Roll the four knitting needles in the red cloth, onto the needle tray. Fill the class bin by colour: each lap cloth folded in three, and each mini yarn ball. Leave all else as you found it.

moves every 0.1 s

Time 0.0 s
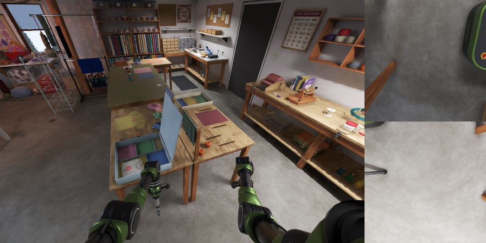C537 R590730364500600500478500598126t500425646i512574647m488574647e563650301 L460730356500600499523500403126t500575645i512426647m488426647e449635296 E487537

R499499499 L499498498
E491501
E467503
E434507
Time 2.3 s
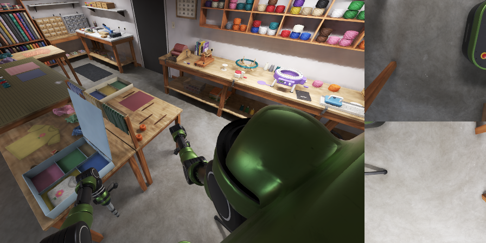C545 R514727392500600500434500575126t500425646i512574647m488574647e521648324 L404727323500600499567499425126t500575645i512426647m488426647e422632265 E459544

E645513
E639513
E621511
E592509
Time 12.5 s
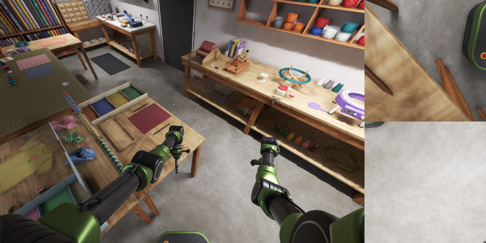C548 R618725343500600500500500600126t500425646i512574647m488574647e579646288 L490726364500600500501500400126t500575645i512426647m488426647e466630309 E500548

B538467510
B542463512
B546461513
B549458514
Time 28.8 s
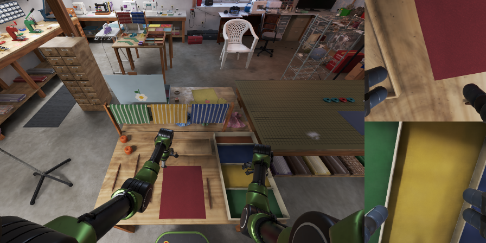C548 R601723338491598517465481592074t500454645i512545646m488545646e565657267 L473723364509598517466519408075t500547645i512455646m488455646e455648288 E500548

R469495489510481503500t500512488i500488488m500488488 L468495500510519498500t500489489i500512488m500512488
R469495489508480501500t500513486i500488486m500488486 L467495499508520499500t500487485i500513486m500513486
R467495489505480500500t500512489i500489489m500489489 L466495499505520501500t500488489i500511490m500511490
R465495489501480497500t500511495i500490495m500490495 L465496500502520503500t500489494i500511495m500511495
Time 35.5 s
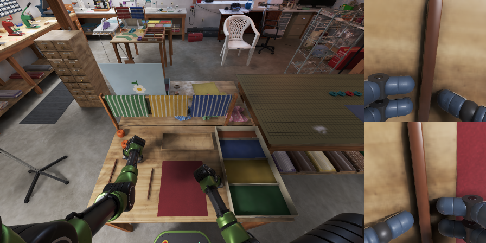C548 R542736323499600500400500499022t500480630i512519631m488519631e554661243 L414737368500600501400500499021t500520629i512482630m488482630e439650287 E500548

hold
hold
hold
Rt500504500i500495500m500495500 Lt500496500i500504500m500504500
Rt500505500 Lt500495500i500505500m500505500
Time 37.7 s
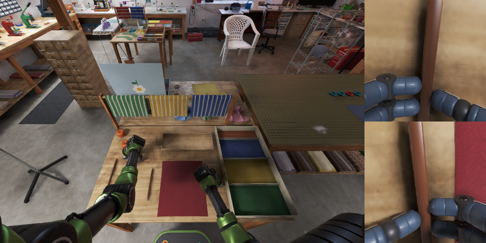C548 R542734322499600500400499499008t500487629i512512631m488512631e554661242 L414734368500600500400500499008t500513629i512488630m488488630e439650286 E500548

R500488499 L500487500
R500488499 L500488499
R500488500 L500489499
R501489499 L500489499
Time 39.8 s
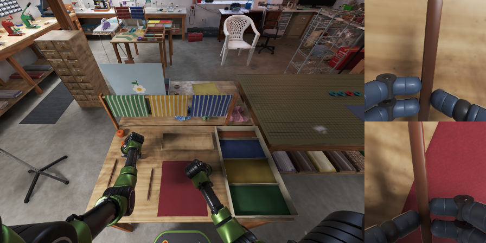C548 R528725332500600500413500450008t500487629i512512631m488512631e552661246 L414728368500600501400500499008t500513629i512488630m488488630e440651284 E500548

R479497513501478500500
R479498513501479500500
R479499512500479500500
R480499512500478501500
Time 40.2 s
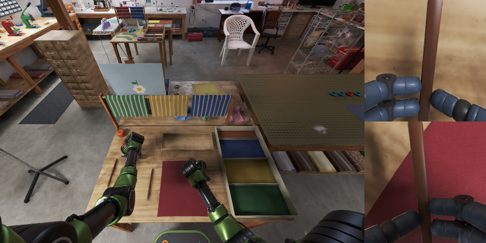C548 R521725337500600500428500430008t500487629i512512631m488512631e550661249 L414728368500600501400500499008t500513629i512488630m488488630e440651284 E500548

R480500512500478501500
R481501512501478501500
R481502512501479500500
R481502511501479500500
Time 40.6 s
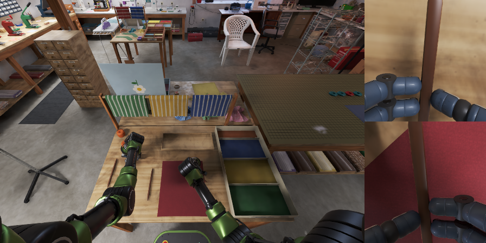C548 R514725341500600500449500414008t500487629i512512631m488512631e548661251 L414728368500600500400500499008t500513629i512488630m488488630e440651284 E500548

R480502511500478500500
R480503511500478500500
R480503511500478501500
R481503511501478501500
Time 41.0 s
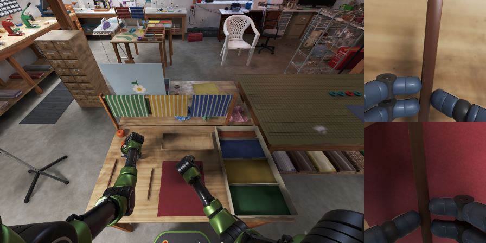C548 R507726345500600500472500404008t500487629i512512631m488512631e546660254 L414728368500600501400500499008t500513629i512488630m488488630e440651284 E500548

R483504510501479501500
R486506508501481500500
R488507507500484500500
R490509505500489500500
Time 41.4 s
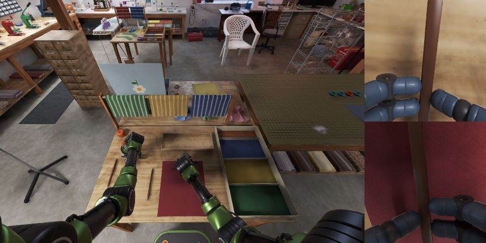C548 R502728348500600500495500400008t500487629i512512631m488512631e545660257 L414728368500600501400500499008t500513629i512488630m488488630e440651284 E500548

R493512503
R496515501
R498515500
R499513500
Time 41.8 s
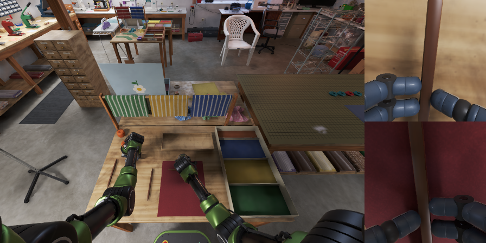C548 R500733350500600500500500400008t500487629i512512631m488512631e543659259 L414728368500600500400500499008t500513629i512488630m488488630e440651284 E500548

R500510499
R501506500
hold
hold
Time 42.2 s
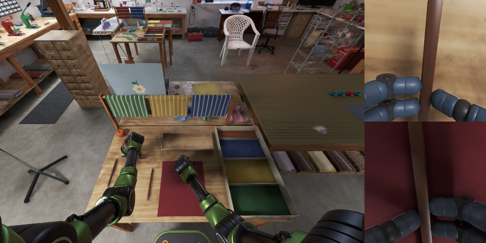C548 R500736350500600500500500400008t500487629i512512631m488512631e543659260 L414728368500600501400500499008t500513629i512488630m488488630e440651284 E500548

hold
Rt500503499m500498499
Rt500501500i500499500m500499500
Rt500499500i500501500m500501500 Li500502500m500503498
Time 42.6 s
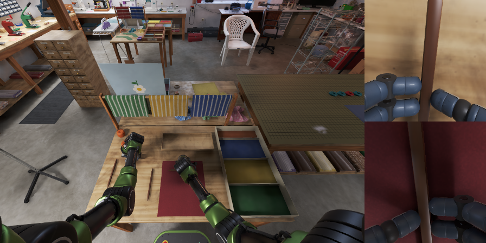C548 R500736350500600500500500400008t500487630i512512631m488512631e543659260 L414728368500600500400500499008t500513629i512488630m488488630e440651284 E500548

Rt500498500i500502500m500502500
Rt500497500i500504500m500504500
Rt500496500i500505500m500505500
Rt500495500i500505500m500506500
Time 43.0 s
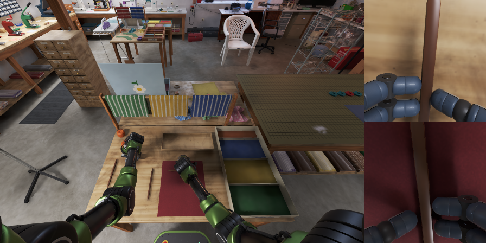C548 R500736350500600500500500400016t500483630i512516631m488516631e543659260 L414728368500600500400500499008t500513629i512488631m488489630e440651284 E500548

Rm500504500
hold
hold
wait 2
R501493499 L506496497500504500500
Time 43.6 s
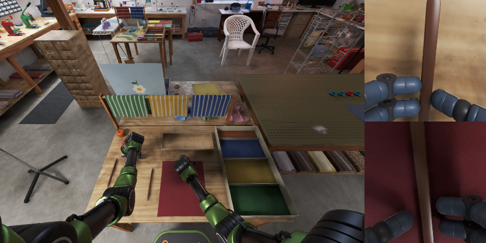C548 R500736350500600500500500400022t500480630i512519631m488519631e543659260 L414728368500600500400500499008t500513629i512488631m488489630e440651284 E500548

R502485498 L513493495500508500500
R507475499 L523490491500513500500
R512469500500500501500 L531488488500517500500
R518472503500501501500 L534489487501519500500
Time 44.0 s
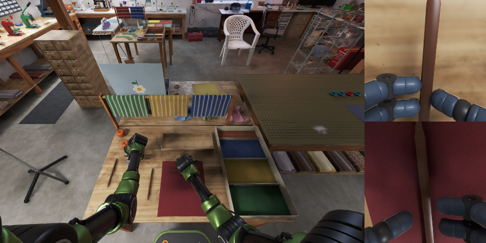C548 R502728350500600500499500400022t500480630i512519631m488519631e545660258 L422725365500600500401500515008t500513629i512488631m488489630e442654278 E500548

R524480504500503500500 L535492488500520500500m500502500
R529487506500504500500 L535495488500521500500
R532491508500505500500 L535497489500521500500
R535493509500505500500 L536497489500521500500
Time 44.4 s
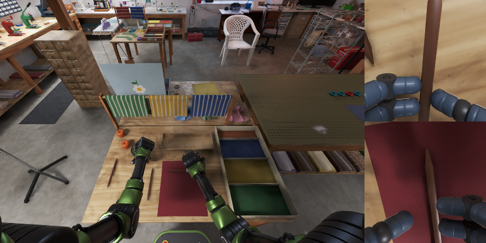C548 R511723353499600500495500400022t500480630i512519631m488519631e547660256 L434723362500600501408500538008t500513629i512488631m488488631e445657270 E500548

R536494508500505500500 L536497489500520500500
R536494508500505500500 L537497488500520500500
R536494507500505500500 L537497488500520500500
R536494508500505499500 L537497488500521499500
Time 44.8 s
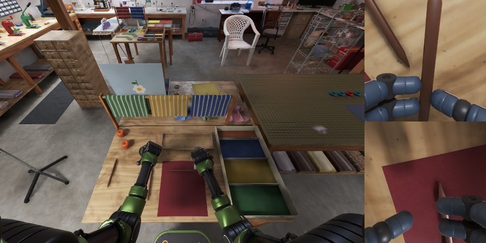C548 R523721355499600500489500401022t500480630i512519631m488519631e549660256 L446722358499600501419499559008t500513629i512488631m488488631e447659263 E500548

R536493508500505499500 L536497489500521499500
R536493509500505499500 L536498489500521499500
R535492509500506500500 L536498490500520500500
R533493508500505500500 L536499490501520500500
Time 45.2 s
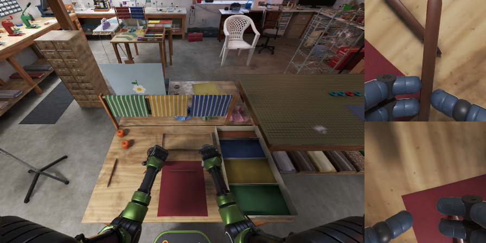C548 R535719359499600500483500402022t500480630i512519631m488519631e550660256 L458722355500600500436499576008t500513629i512488631m488488631e447660258 E500548

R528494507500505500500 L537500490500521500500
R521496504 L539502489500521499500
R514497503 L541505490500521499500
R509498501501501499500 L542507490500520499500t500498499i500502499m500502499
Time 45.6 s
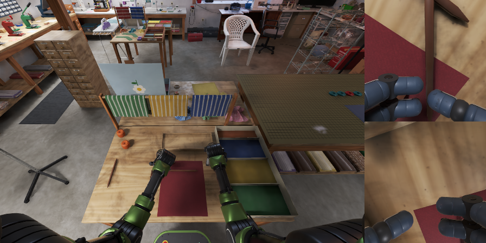C548 R542718361499600500479500402022t500480630i512519631m488519631e551660258 L471723352500600501456499590004t500511628i512490630m488490630e448660255 E500548

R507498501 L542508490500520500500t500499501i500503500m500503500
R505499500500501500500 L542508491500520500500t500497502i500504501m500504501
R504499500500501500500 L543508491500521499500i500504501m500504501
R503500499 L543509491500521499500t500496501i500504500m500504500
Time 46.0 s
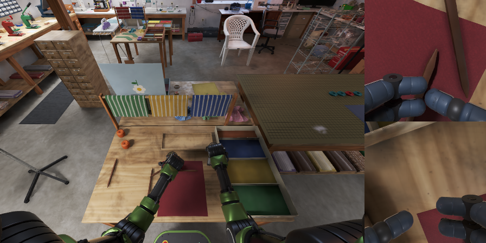C548 R544718361500600500478500402022t500480630i512519631m488519631e552660258 L486726349500600500479500598000t500508630i512494631m488494631e450660255 E500548

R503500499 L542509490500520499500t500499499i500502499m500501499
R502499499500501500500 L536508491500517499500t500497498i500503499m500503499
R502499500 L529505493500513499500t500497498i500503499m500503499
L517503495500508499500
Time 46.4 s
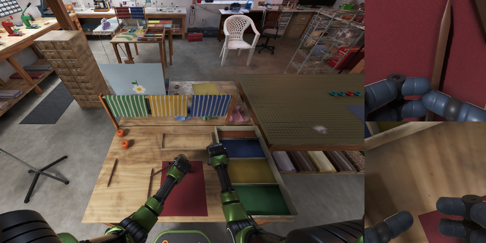C548 R545718361500600500477500403022t500480630i512519631m488519631e552660258 L498728347500600500498500600000t500506628i512496630m488496630e452660256 E500548

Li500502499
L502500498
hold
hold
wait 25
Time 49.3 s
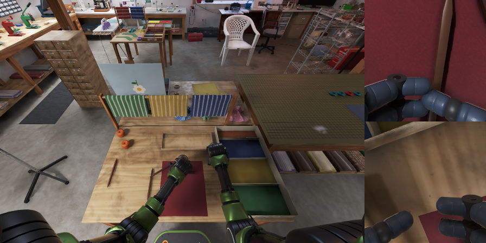C548 R545718361500600500477500403022t500480630i512519631m488519631e552660258 L499729346501600500499500600000t500506628i512496630m488497630e453660256 E500548

L493493501501498500500
L486487503501495500500
L476482504501490500500
L469482505500487501500
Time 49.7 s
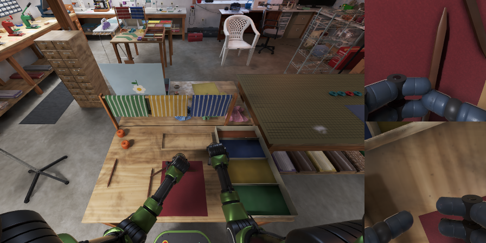C548 R545718361500600500477500403022t500480630i512519631m488519631e552660258 L494725347501600501492499600000t500506628i512496630m488497630e451660255 E500548

L465485505500483501500
L465490505500481500500
L465493505500480500500
L465495505500479500500
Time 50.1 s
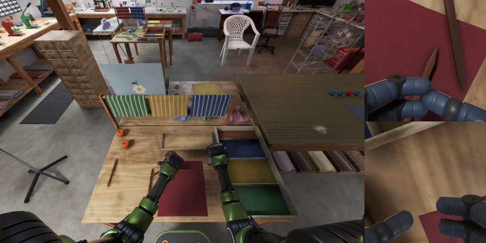C548 R545718361500600500477500403022t500480630i512519631m488519631e552660258 L482721349501600501471499596000t500506628i512496630m488497630e449660254 E500548

L464495506500479501500
L465495505500480501500
L470496505500483501500
L476497504500486500500
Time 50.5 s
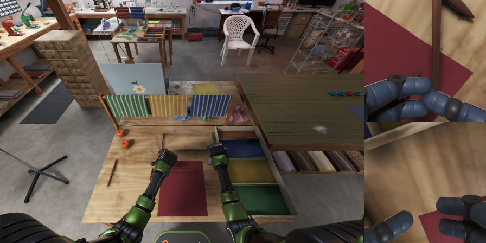C548 R545718361500600500477500403022t500480630i512519631m488519631e552660258 L471720351500600501451499587000t500506628i512496630m488497630e448660255 E500548

L485498502
hold
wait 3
Lt500499500i500501500m500501500
Lt500508509i500490509m500490509
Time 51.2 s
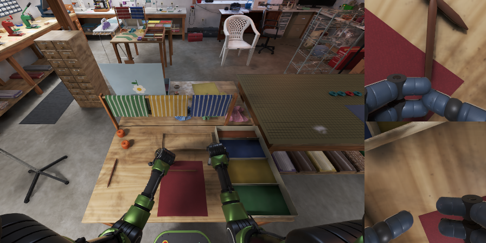C548 R545718361500600500477500403022t500480630i512519631m488519631e552660258 L468720352500600501446499584000t500506629i512496630m488497630e448660255 E500548

Lt500533520i500468519m500468519
Lt500552519i500445518m500443517
Lt500557508i500443508m500441508
Li500459499m500459499
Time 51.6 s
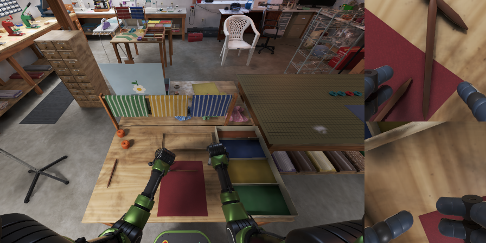C548 R545718361500600500477500403022t500480630i512519631m488519631e552660258 L468720352500600501446499584088t500553650i512448651m488447651e448660255 E500548

Li500479496m500480496
Lt500509497i500491497m500492497
hold
L499500499t500496499i500504499m500504499
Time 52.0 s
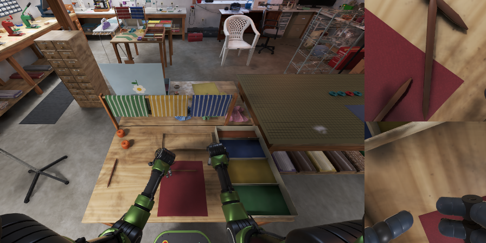C548 R545718361500600500477500403022t500480630i512519631m488519631e552660258 L468720352500600501446499584126t500573646i512427647m488427647e448660255 E500548

L499502499500499500500t500488500i500511500m500512500
L498504498t500488500i500512500m500512500
L497506498500498500500t500489500i500511500m500511500
L495507498t500489500i500511500m500511500
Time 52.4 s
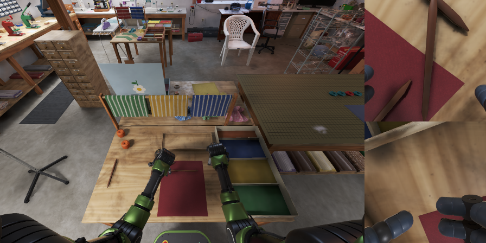C548 R545718361500600500477500403022t500480630i512519631m488519631e552660258 L468721352500600501445500584104t500561646i512440647m488440647e448660255 E500548

L495509497500498500500t500489500i500511500m500511500
L495509497500498500500t500489500i500511500m500511500
L495509497500498500500t500489500i500511500m500511500
L495509498500498500500t500489500i500511500m500512500
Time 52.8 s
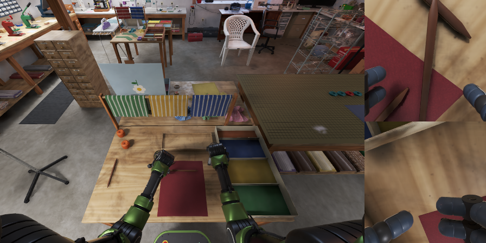C548 R545718361500600500477500403022t500480630i512519631m488519631e552660258 L466724351500600501443500582078t500548646i512453647m488453647e448660255 E500548

L496507498t500489500i500511500m500512500
L497506498500498500500t500488500i500512500m500512500
Lt500488500i500512500m500512500
Lt500488500i500512500m500512500
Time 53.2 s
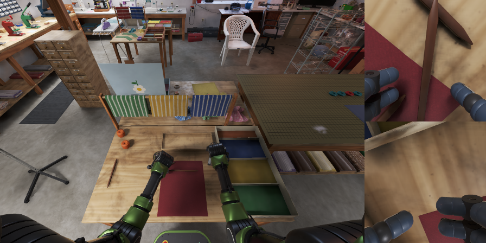C548 R545718361500600500477500403022t500480630i512519631m488519631e552660258 L465727351500600500442500581050t500534646i512466647m488467647e448660255 E500548

Lt500487500i500513500m500512500
Lt500495500i500505500m500505500
Lt500495499i500504499m500504499
Lt500496500i500505500m500505500
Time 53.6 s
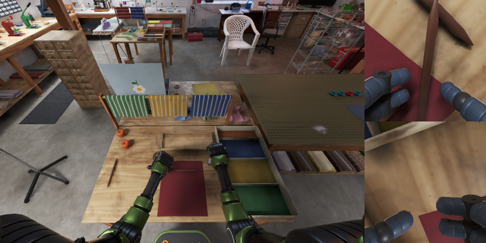C548 R545718361500600500477500403022t500480630i512519631m488519631e552660258 L465727351500600500441500581031t500524646i512476647m488476647e448660255 E500548

Lt500496499i500503499m500503499
Lt500499500i500501500m500501500
Lt500499500i500501500m500501500
Lt500496499i500503500m500503500
Lt500501500i500499500m500499500
Lt500500501i500501500m500501500
L500501499i500501500m500501500
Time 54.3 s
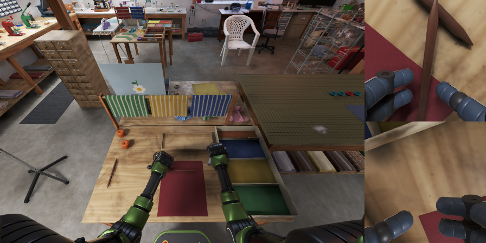C548 R545718361500600500477500403022t500480630i512519631m488519631e552660258 L465727351500600500441500581023t500520646i512480646m488480646e448660255 E500548

L500502499
L500505499t500500499
L500508499t500500499
L500510499500501500500
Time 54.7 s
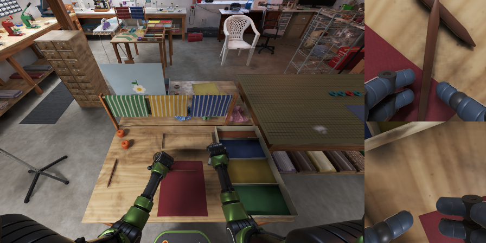C548 R545718361500600500477500403022t500480630i512519631m488519631e552660258 L465729351500600500442500581022t500520645i512481646m488481646e448660255 E500548

L499511499
L499509499
L499507499
L500504499
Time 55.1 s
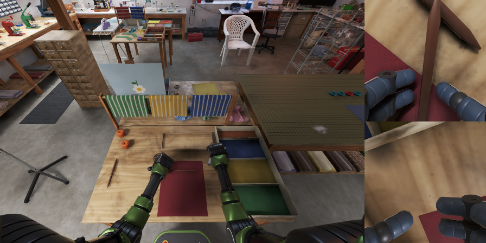C548 R545718361500600500477500403022t500480630i512519631m488519631e552660258 L465732351500600500442500582022t500520645i512481646m488481646e448660255 E500548

L500502499
hold
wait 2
Lt500496500i500504500m500504500
hold
